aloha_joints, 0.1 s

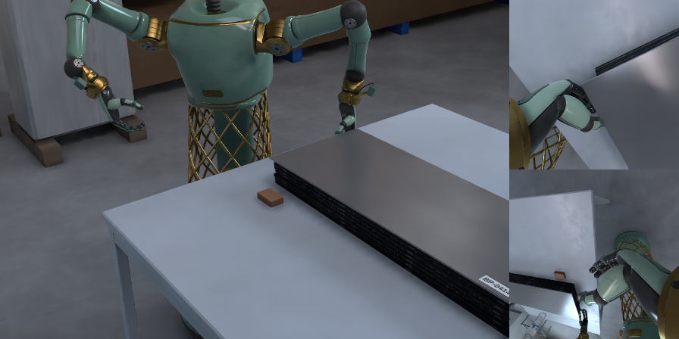R joints 138 33 10 95 18 -53 71, 409 -113 205, 6 99 -12, -6 -11 -99, 40, tips 13 13 105, 18 65 105, 4 66 106. L joints 148 58 -81 126 85 -51 -18, 155 364 43, 84 -35 -42, 39 -16 91, 17, tips 11 -24 105, 18 -54 105, 3 -53 105. Torso joints 613. Camera 1995 542 904, -87 -20 -45, -20 98 -4
[2.575, 1.018, -1.412, 2.204, 1.488, -0.895, -0.317, 0.21, 0.011, -0.024, 0.105, 0.018, -0.054, 0.105, 0.003, -0.053, 0.105, 2.409, 0.570, 0.179, 1.660, 0.315, -0.929, 1.234, 0.49, 0.013, 0.013, 0.105, 0.018, 0.065, 0.105, 0.004, 0.066, 0.106, 0.613]

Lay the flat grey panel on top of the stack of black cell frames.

[2.572, 0.998, -1.387, 2.173, 1.465, -0.886, -0.249, 0.27, 0.015, -0.019, 0.106, 0.018, -0.053, 0.105, 0.003, -0.054, 0.105, 2.411, 0.571, 0.179, 1.662, 0.315, -0.928, 1.234, 0.49, 0.013, 0.013, 0.105, 0.018, 0.065, 0.106, 0.004, 0.066, 0.106, 0.613]
